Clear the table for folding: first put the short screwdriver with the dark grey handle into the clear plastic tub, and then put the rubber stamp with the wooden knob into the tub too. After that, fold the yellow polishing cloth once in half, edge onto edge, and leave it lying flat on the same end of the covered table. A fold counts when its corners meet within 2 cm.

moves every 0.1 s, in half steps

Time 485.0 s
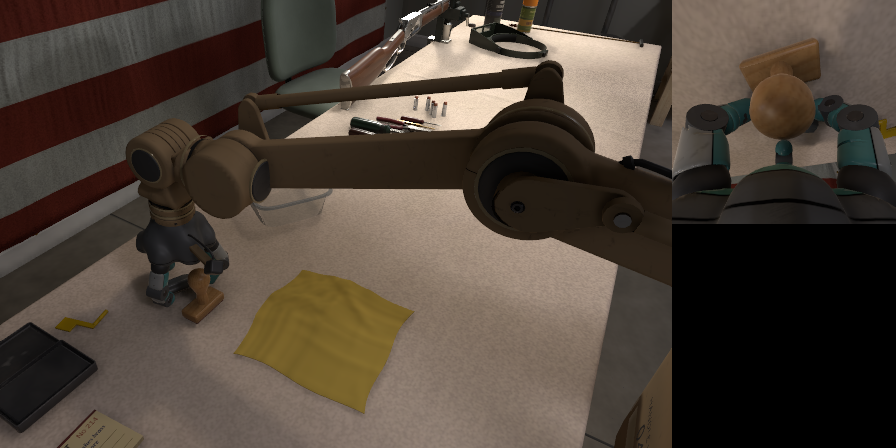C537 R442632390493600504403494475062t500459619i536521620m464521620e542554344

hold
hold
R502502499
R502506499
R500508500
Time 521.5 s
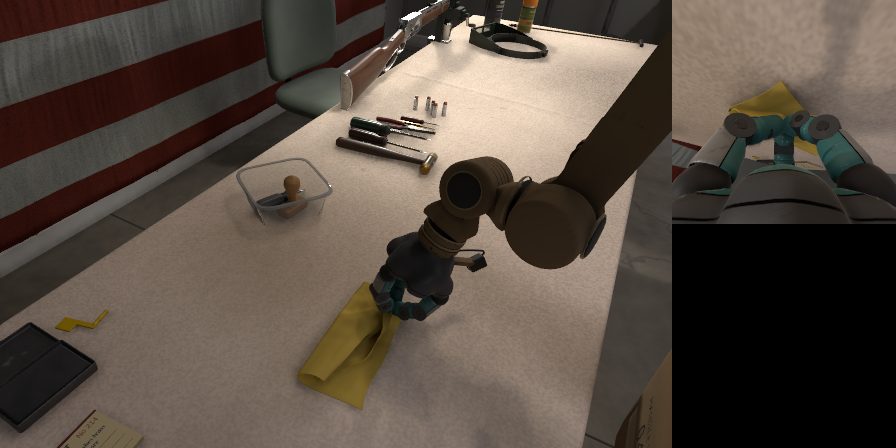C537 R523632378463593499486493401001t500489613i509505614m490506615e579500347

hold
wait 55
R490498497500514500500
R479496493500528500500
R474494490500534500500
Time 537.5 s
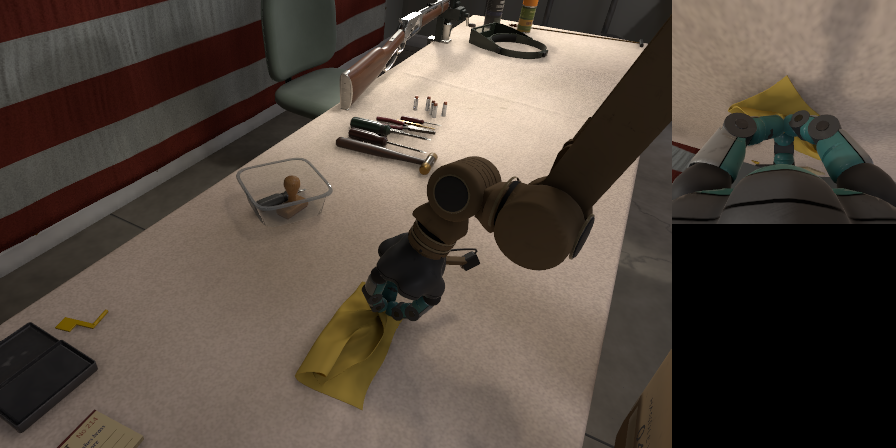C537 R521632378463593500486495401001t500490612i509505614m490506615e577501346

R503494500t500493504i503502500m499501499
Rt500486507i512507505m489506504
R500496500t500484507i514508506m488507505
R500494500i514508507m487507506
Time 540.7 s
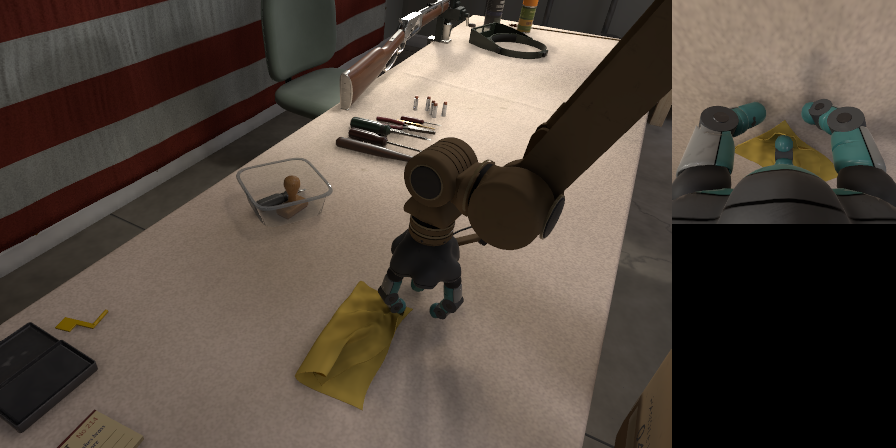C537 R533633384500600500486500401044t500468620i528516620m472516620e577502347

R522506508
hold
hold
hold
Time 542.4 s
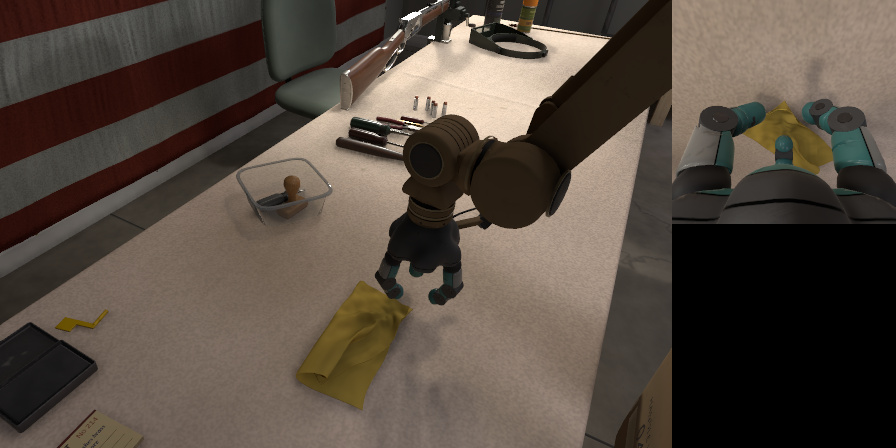C537 R530625382499600501486501401046t500467620i529517620m471517620e580496341

R461486467506500508500t500490500i509505500m491505500
R456486463507500509500t500488500i510506500m490506500
R453486463507500509500t500488500i511506500m489506500
R452486461507500509500t500488500i511507500m489507500
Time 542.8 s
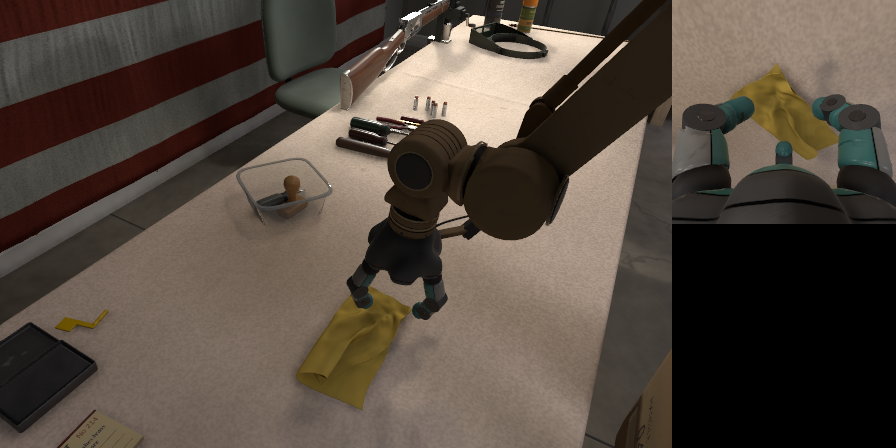C537 R520622374493600507486505401070t500454620i539522620m461522620e579494336

R452490461507500512500t500488500i512507500m488507500
R452492461507500512500t500491500
R453496463507500509500
R452498461507500509500
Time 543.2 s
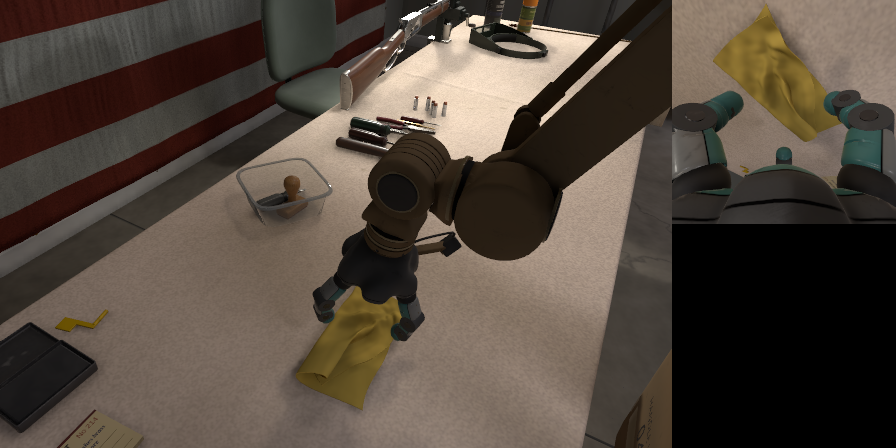C537 R510621366485598512485510402091t500444620i548528620m452528620e577494330

R452502461507498509500
R455504462507498509500
R453506463506500511500
R455506462506500511500
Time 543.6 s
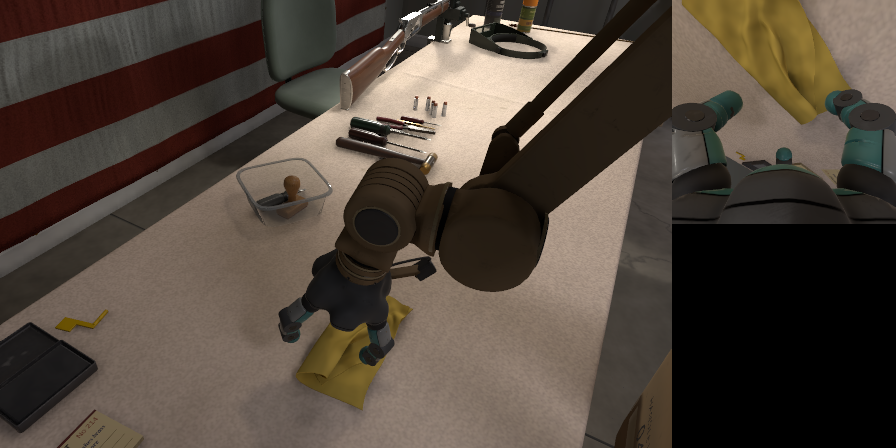C537 R499622358478596517485514402093t500443620i549528620m451528620e573495326

R463506468506500508500
R471506477505500506500
R486504488
hold
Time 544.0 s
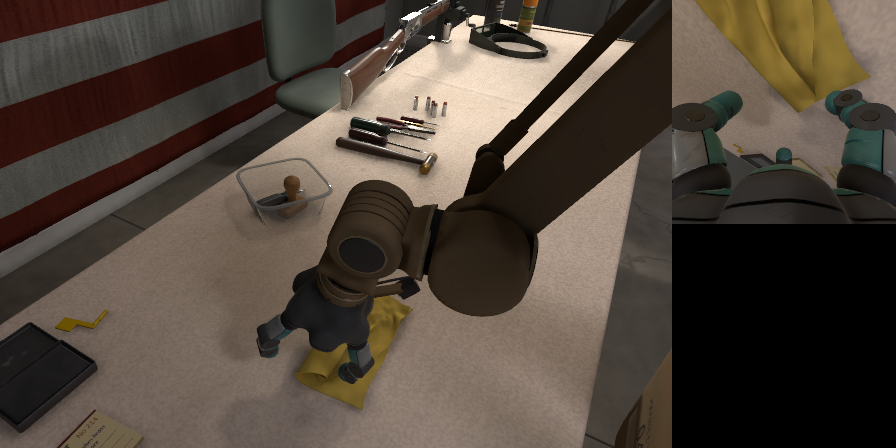C537 R494623353475595520484516403093t500443620i549528620m451528620e570497323

R500498500
hold
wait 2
R500510503
R498520504
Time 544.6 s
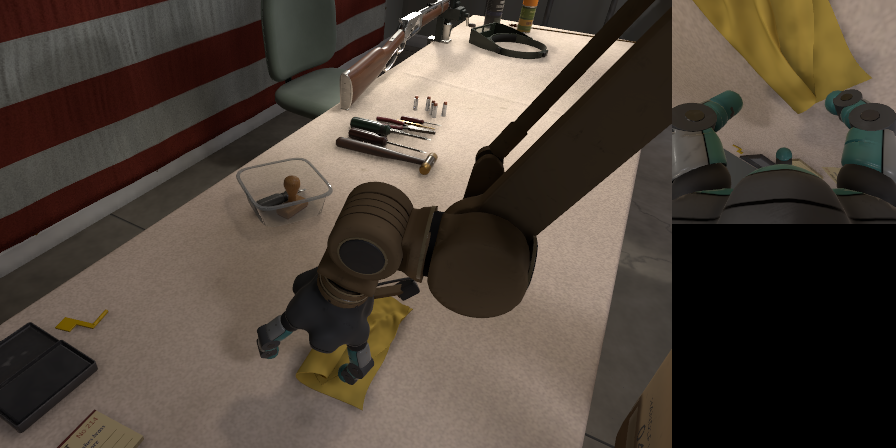C537 R494624354475595520484516403093t500443620i549528620m451528620e569498323

R495524507
R492522509
R486514511
R481508512
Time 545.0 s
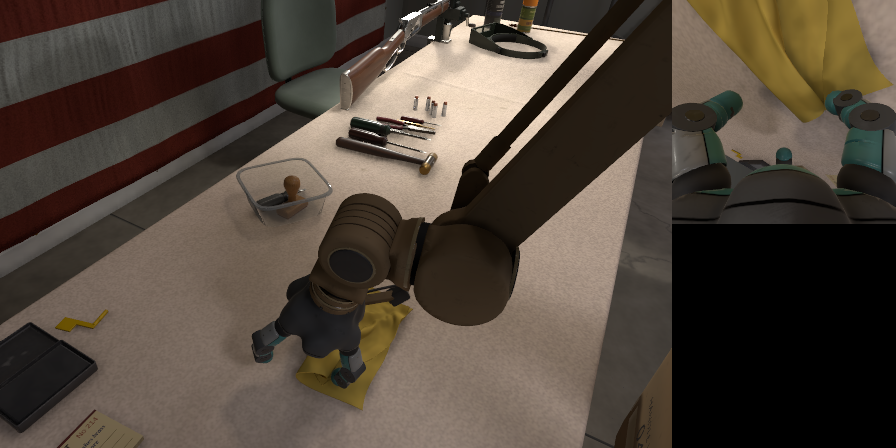C537 R492628356475595520484516403093t500443620i549528620m451528620e565501325

R480502513
R478500514
R481504512
R486508508
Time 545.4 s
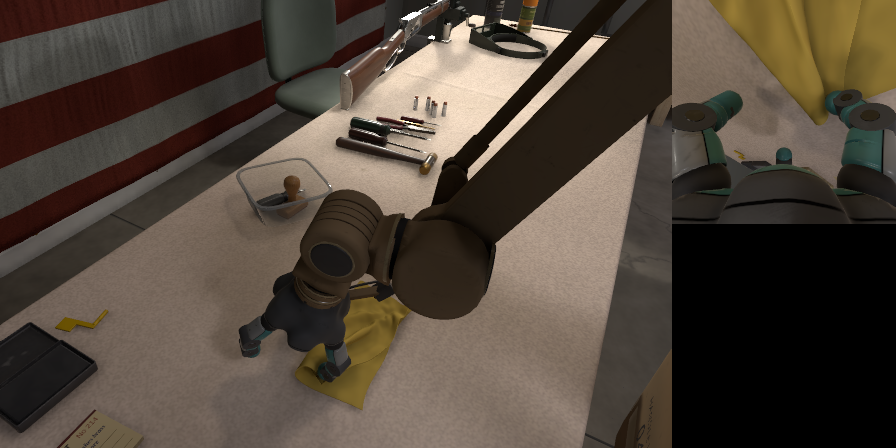C537 R488629358475595520484516403093t500443620i549528620m451528620e563503327

R494504505501500502500
hold
hold
R500500500
hold
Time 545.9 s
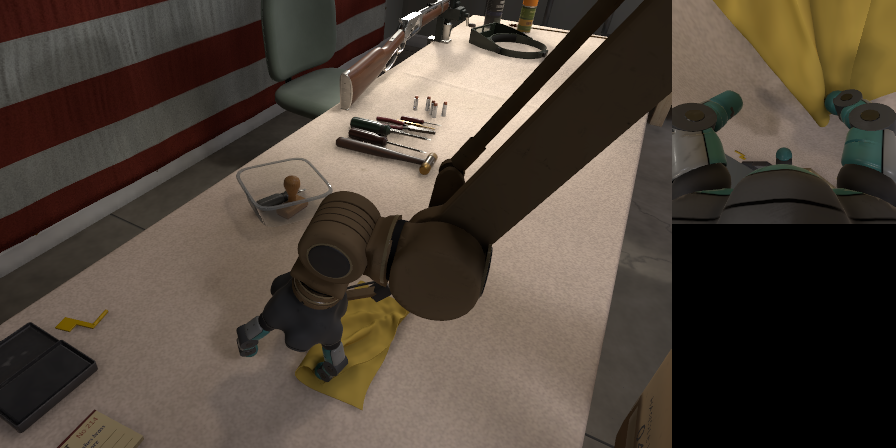C537 R487629359474594520484517403093t500443620i549528620m451528620e562504327

R503500498
R508502494
R509502493
R509500493
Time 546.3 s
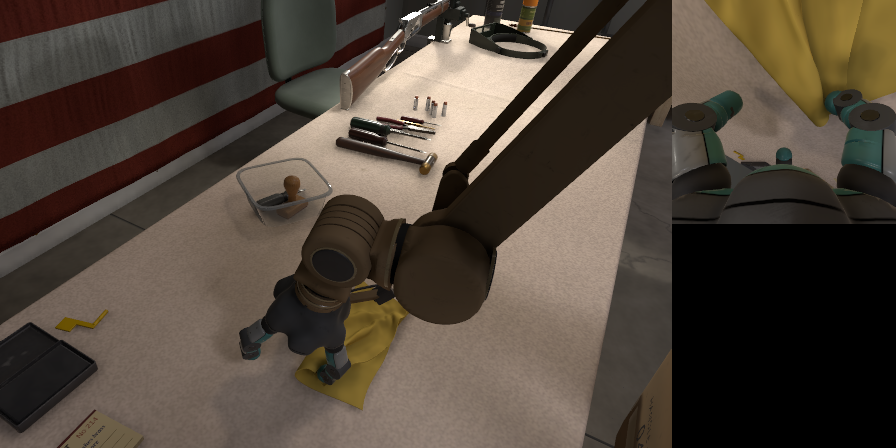C537 R488630358474594520484517403093t500443620i549528620m451528620e562504327

R509498493
R511498491
R509500493
R508500494
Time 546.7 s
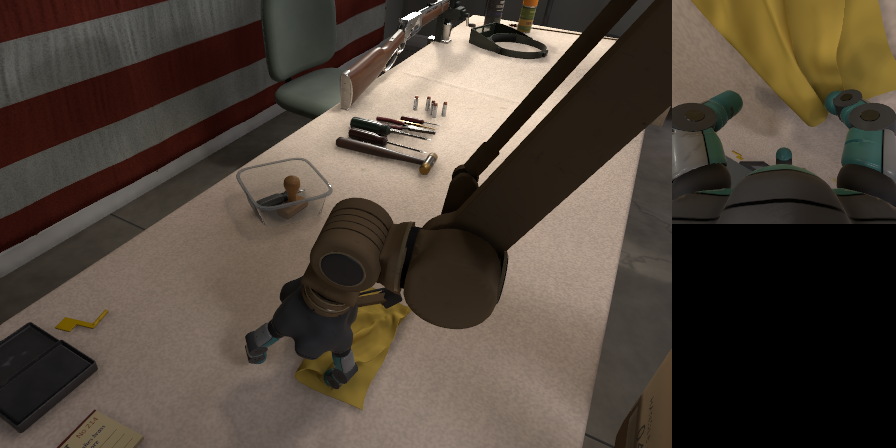C537 R490630356474594520484517403093t500443620i549528620m451528620e563503326

R505500496
hold
hold
R505498496
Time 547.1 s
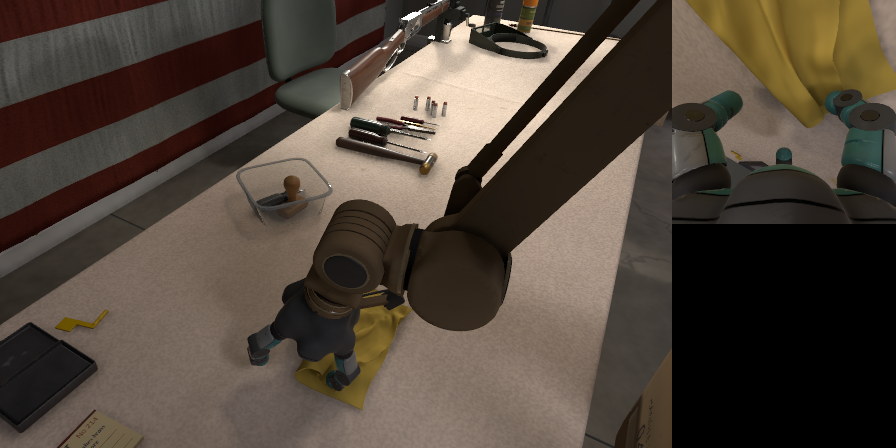C537 R491630356474595520484517403093t500443620i549528620m451528620e563503326

R511498491
R513500490
R513500490
R513500490
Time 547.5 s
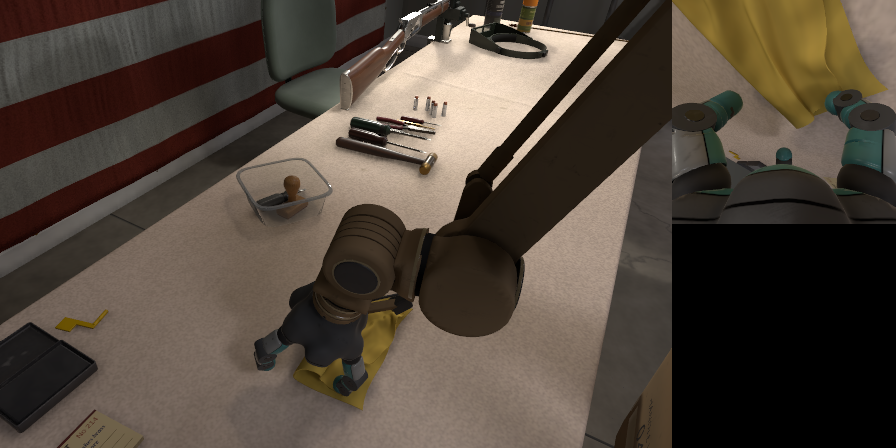C537 R494630354474594520484517403093t500443620i549528620m451528620e564502325

R513498490
R513498490
R513500490
R513500490
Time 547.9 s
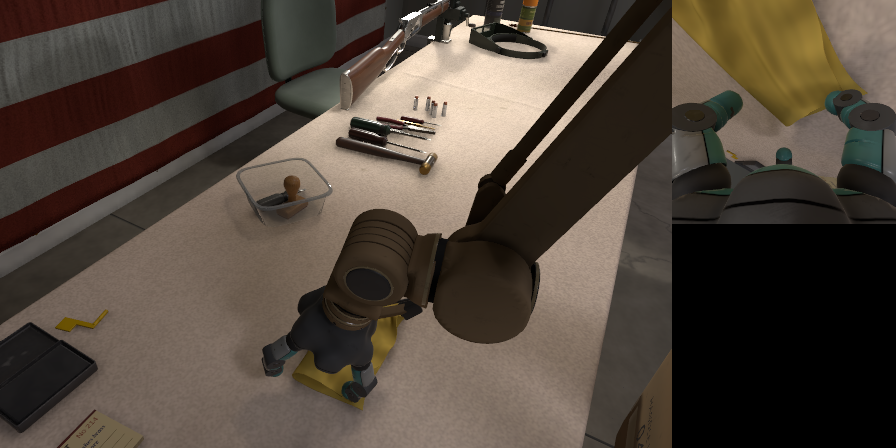C537 R496630351474594520484517403093t500443620i549528620m451528620e565501324

R513500490
R511500491
R509500493
R506498495i501501500
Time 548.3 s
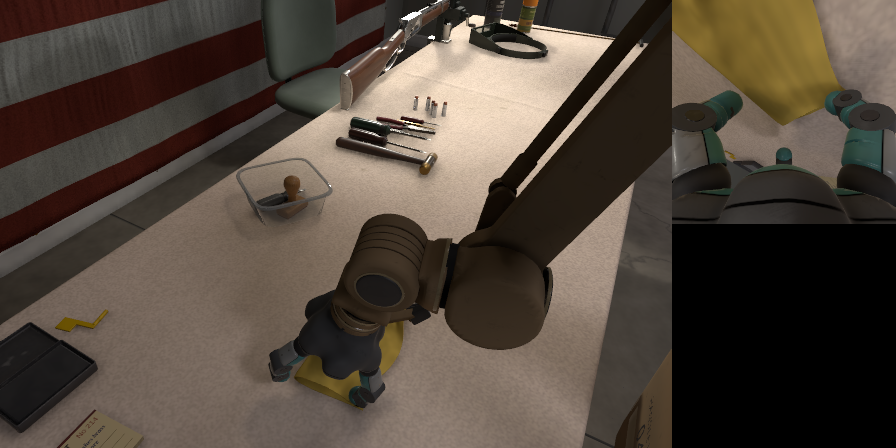C537 R498630350474594520484517403093t500443620i549528620m451528620e565500323

hold
R502500499
hold
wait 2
R500478500
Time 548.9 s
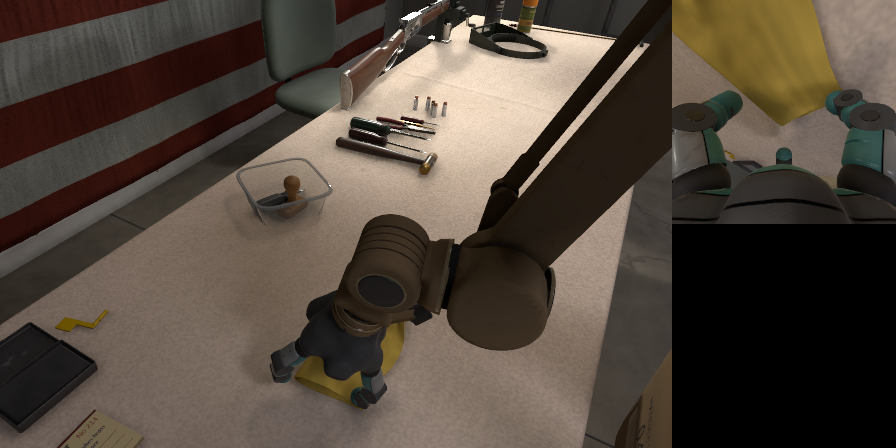C537 R498629350474595520484517403093t500443620i549529620m451528620e566500323

R504456499499500498500
R515432490496500495500
R528416483491502489500
R546414471484502482500
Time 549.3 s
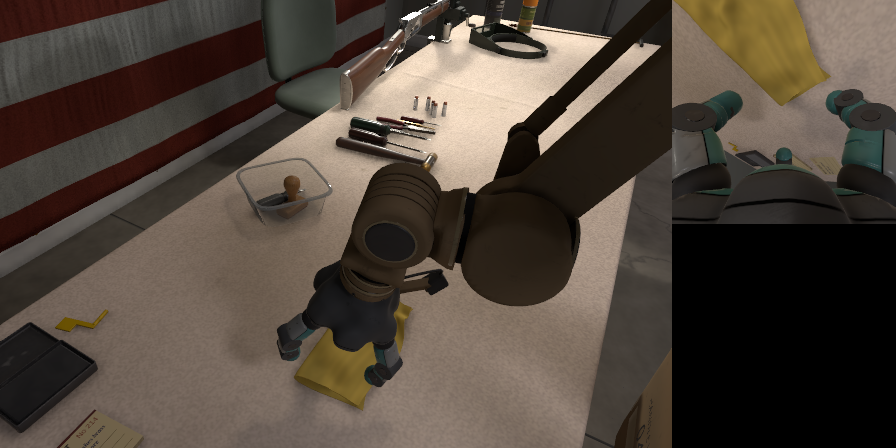C537 R503614347480597516484513402093t500443620i550529620m451528620e577491320

R558422464480502478500
R557432463481502476500
R550444466483502478500
R537458476486502483500
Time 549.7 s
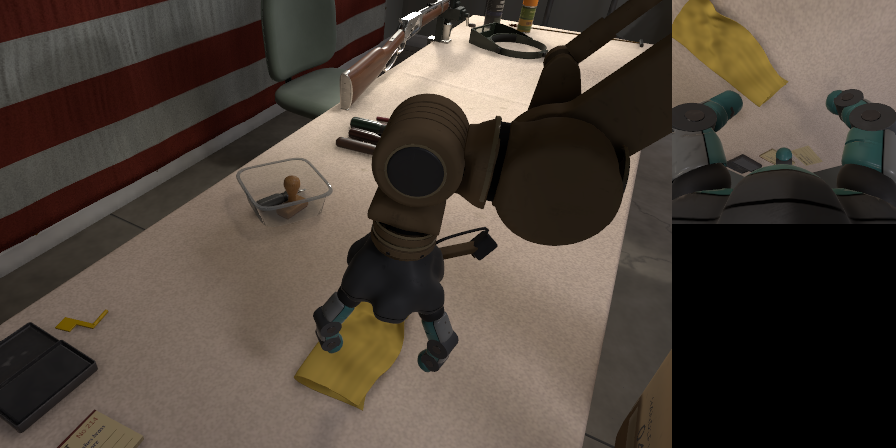C537 R514601339496600503484503401093t500443620i550529620m451528620e592483315

R526470485491500489500
R514484492495500494500
hold
hold
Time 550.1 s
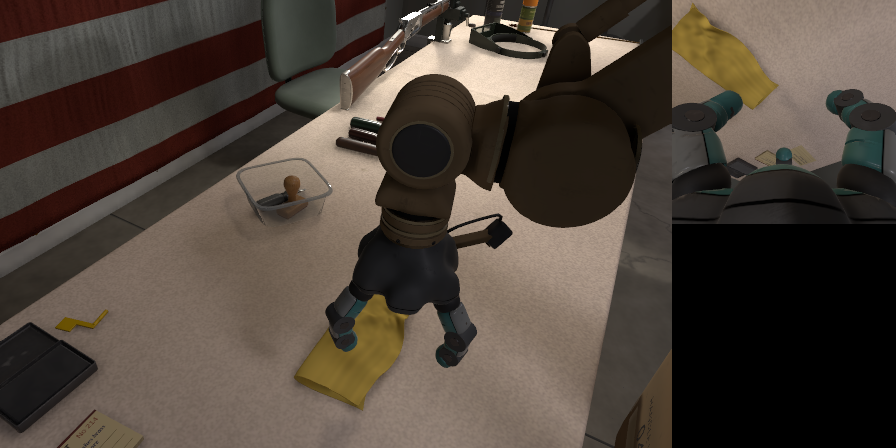C537 R517598338500600500484500401093t500443620i550529620m451528620e596482314

hold
hold
hold
hold
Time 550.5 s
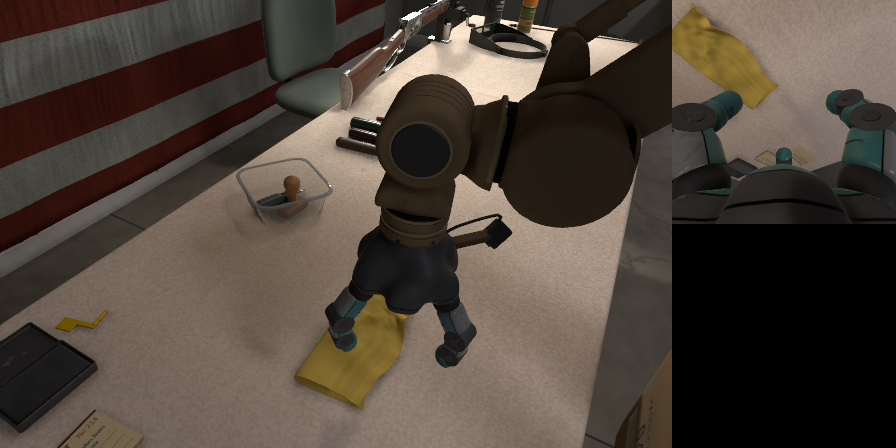C537 R517598338500600500484500401093t500443620i550529620m451528620e596482314

hold
hold
hold
hold
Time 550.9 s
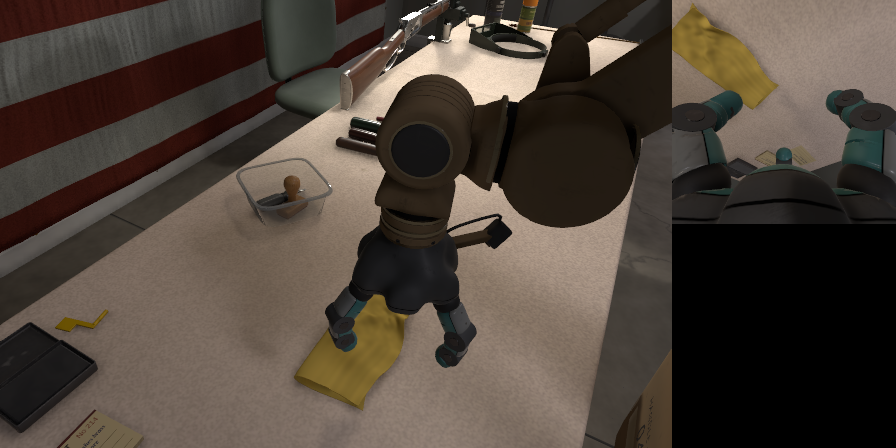C537 R517598338500600500484500401093t500443620i550529620m451528620e596482314

done
